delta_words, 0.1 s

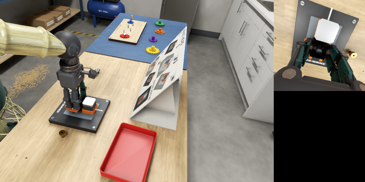R -194 502 507, 0 100 0, -21 0 -98, 49. Camera 573, 5 65 76, 100 -8 0

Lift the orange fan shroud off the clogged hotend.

R right 0 close 4
